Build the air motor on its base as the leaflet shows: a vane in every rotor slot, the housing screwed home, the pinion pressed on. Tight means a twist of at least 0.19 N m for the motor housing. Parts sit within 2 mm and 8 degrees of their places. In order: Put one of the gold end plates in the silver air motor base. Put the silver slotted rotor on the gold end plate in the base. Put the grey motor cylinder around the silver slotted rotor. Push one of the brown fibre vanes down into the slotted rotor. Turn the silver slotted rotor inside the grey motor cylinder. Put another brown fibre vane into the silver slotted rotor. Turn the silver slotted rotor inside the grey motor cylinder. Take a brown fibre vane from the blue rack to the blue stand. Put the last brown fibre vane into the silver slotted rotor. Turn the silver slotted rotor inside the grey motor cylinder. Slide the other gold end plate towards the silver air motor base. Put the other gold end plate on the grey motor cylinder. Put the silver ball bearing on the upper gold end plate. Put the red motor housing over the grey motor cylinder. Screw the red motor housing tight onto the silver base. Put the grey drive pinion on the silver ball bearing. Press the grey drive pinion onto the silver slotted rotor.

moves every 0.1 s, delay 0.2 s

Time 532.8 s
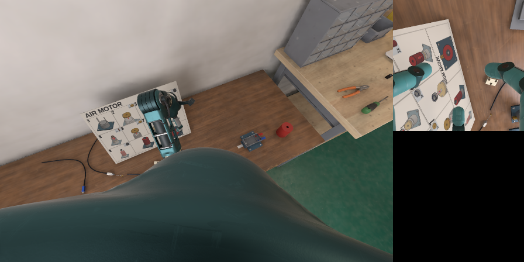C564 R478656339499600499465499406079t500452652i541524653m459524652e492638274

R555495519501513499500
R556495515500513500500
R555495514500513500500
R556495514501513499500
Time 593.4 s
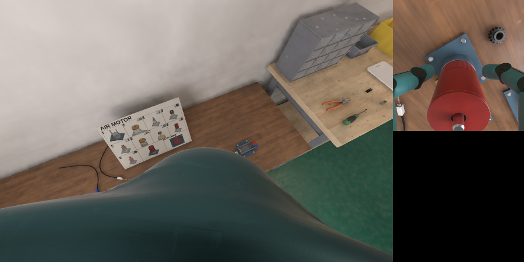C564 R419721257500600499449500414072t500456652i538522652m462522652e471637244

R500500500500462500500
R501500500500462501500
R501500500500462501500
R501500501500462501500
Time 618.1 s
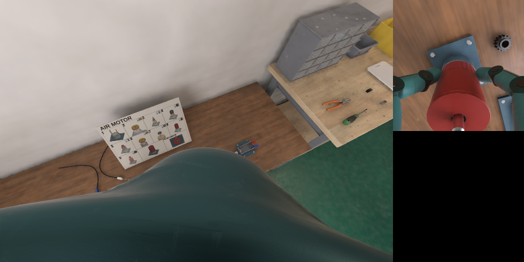C564 R419721257500600500455500411053t500465652i530517652m470517652e471637244

R498500500499509501500i489492496m509494497
R498500500499506501500i489492496m509494497
Ri490492496m509494497
Ri490492496m509494497
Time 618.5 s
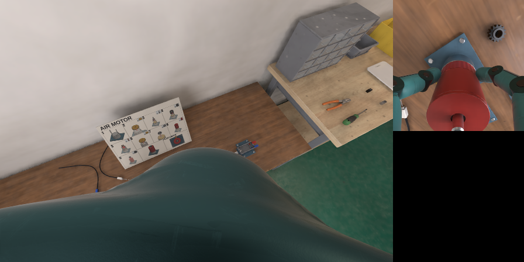C564 R419721257500600500438500422053t500465652i530517652m470517652e468635244

Ri490492496m509493497
Ri490492496m509493497
Ri490492496m509493497
R499500500500502500500i490492496m509493497
R499500500500505500500i490492496m509493497
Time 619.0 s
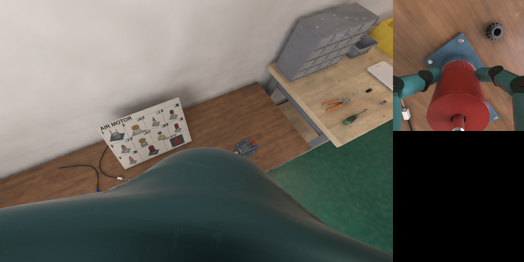C564 R419721257500600500436500423053t500465652i530517652m470517652e467635245

R499499500499509500500i490492496m509493497
R499499501499513500500i490492496m509493497
R499499501500516500500i490492496m509493497
R499499500500519501500i490491496m509493497
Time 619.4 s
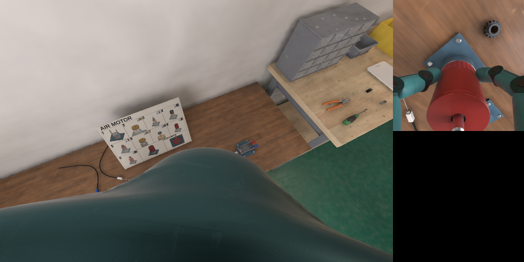C564 R419721257500600500429500430053t500465652i530517652m470517652e466635245

R499499500500520501500i490491496m509493497
R498499501499520500500i490491497m509493497
R498499501499520500500i490491497m509493497
R498499501500520500500i490491496m509493497
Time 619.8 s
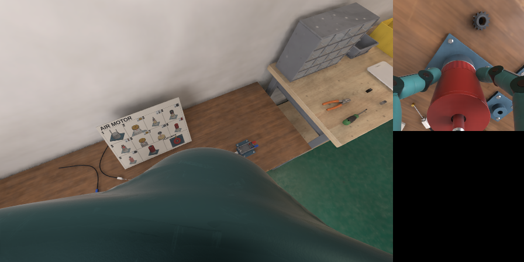C564 R419721257499600500413500450053t500465652i530517652m470517652e463633246

R498499501500520500500i490491496m509493497
R498499501500520500500i490491496m509493497
R498499501500521501500i490491496m509493497
R498499501500521501500i490491496m509493497
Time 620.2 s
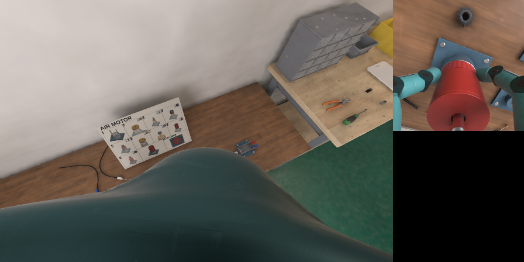C564 R419721257500600500403500477053t500465652i530517652m470517652e459631249

R498499501500520501500i490491496m509493497
R498499501499520500500i490491496m509493497
R498499501499520500500i490491496m509493497
R498499501500521500500i490491496m509493497
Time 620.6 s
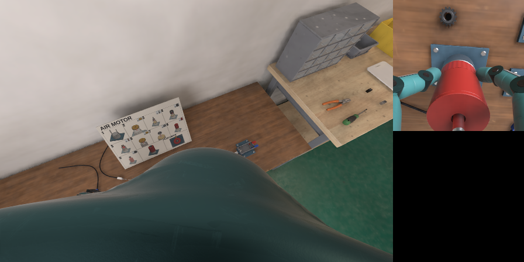C564 R419721257500600501400500505053t500465652i530517652m470517652e458630251

R498499501500521501500i490491496m509493497
R498499501500520501500i490491496m509493497
R499499501500520501500i491491496m509493497
R499499501500521501500i491491496m509493497
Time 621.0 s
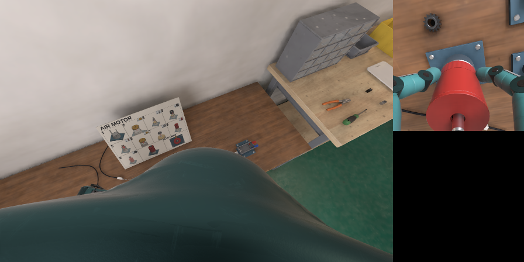C564 R419721257500600500406500534053t500465652i530517652m470517652e458629253

R499499501500521501500i490491496m509493497
R499499501500520501500i491491496m509493497
R499499501500520500500i491491496m509493497
R499499501499520500500i491491496m508493497
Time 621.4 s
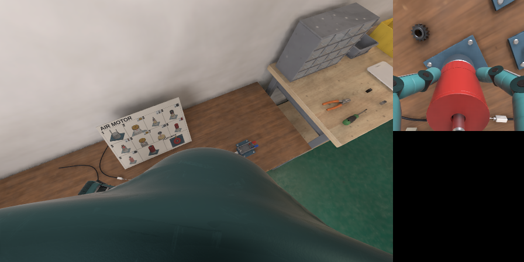C564 R419721257500600501419500559053t500465652i530517652m470517652e461631255

R499499502499521501500i491491496m508493497
R499499501500520501500i491491496m508493497
R499499501500517501500i491491497m508493498
R499499501500514501500i491491496m508493497
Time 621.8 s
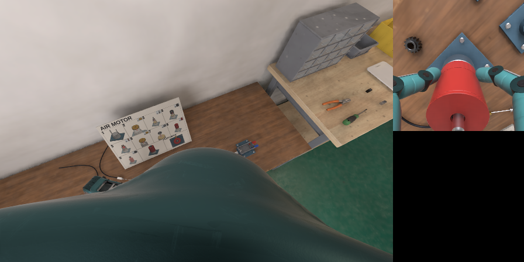C564 R419721257501600500439500579053t500465652i530517652m470517652e464633256

R499499501500510501500i491491496m508493497
R499499501500506501500i491491496m508493497
R499499501500503501500i491491496m508493497
Ri491491497m508493498
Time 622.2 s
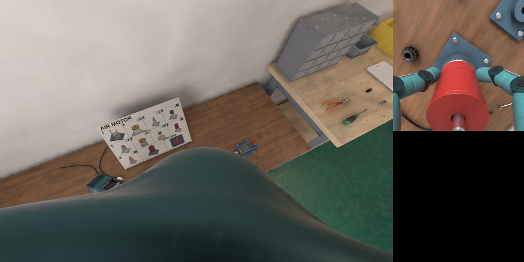C564 R419721257500600500454500589053t500465652i530517652m470517652e468635256

Ri491490497m508493498
Ri491490496m508493497
Ri491490497m508493497
R499499501500502500500i491490497m508493497
R499499501500505500500i491490496m508493497
R499499502500509500500i491490496m508493497
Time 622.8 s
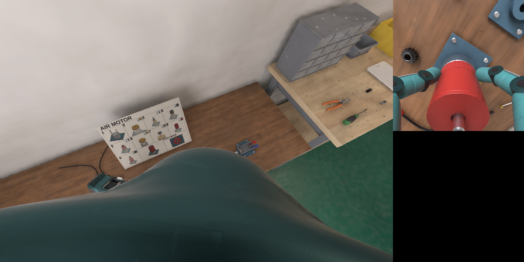C564 R419721257500600500455500590053t500465652i530517652m470517652e468635256

R500499501500513501500i491490496m508493497
R500499501500516501500i491490496m508493497
R500499501500519501500i492490496m508493497
R499499501500520500500i491490496m508493497
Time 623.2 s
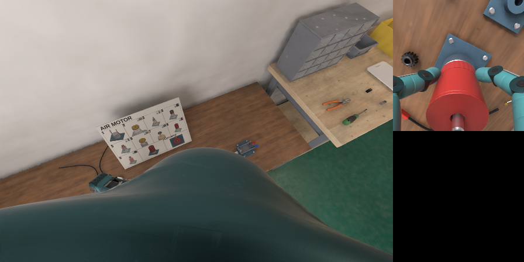C564 R419721257501600500466500594053t500465652i530517652m470517652e470636256

R499499501500520500500i492490496m508493497
R499499501500520501500i492490496m508493497
R499499501500521501500i492490496m508493497
R500499501501521501500i492490497m508493497
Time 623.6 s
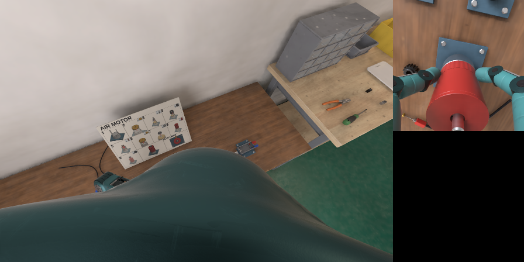C564 R419721257501600500493500600053t500465652i530517652m470518652e475638256

R500499501501520501500i492490497m508493497
R500499501500520501500i492490497m508493497
R499499501500520500500i492490496m508493497
R500500501500520500500t500510497i492490496m508493497
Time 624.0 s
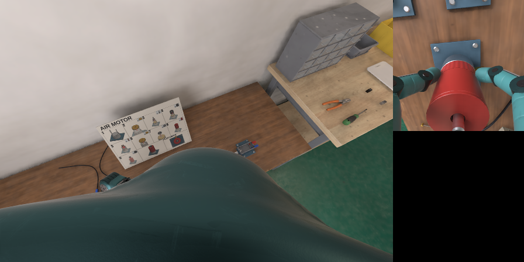C564 R419721257500600501522499598053t500465652i530517652m470518652e481640254

R500500501500520501500i492490497m508493497
R500499501500520501500i492490497m508493497
R500499500501520500500t500509497i492490497m508493497
R500499500501520500500i492490497m508493497
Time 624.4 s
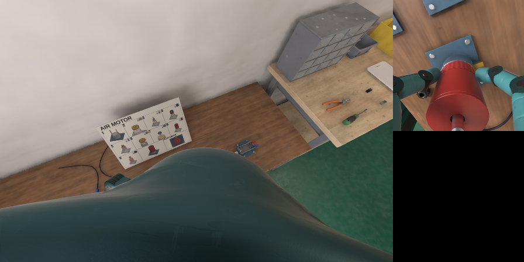C564 R419721257501600500548500588053t500465652i529517652m469518652e486642252

R500499500500520500500t500510497i492490497m508493497
R500499500500520501500i492490496m508492497
R500499500500520501500i492490496m508492497
R500499500501520500500i492490496m508492497
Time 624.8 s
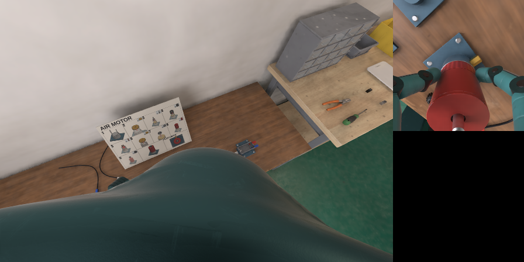C564 R419721257501600500571499570053t500465652i530517652m469518652e491643250

R500499500500520500500i492490497m508492497
R500499500500520500500i492490497m508492497
R500499500500520500500i492490497m508492497
R500499500501520500500i492490496m508492497
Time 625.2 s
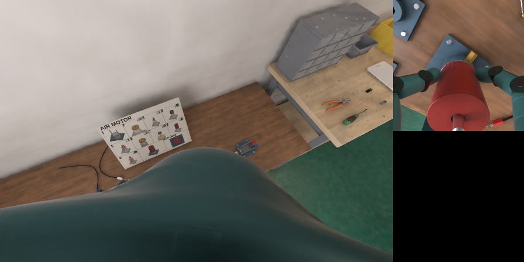C564 R419721257501600500588499547053t500465652i530517652m469518652e495643248

R500499500501519501500i492490496m508492497
R500499500500517501500i492490496m508492497
R500499500500514500500i492490497m508492497
R500499500500510500500i492490497m508492497
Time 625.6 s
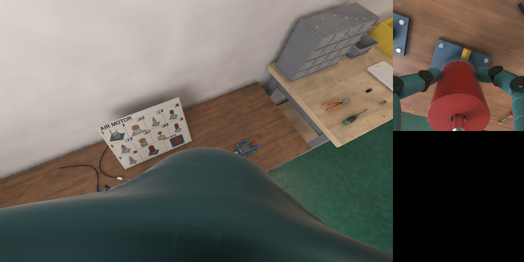C564 R419721257501600500598499521053t500465652i530517652m469518652e498644247

R500499500500506500500i492490497m508492497
Ri492490497m508492497
Ri492490496m508492497
Ri492490497m508492497
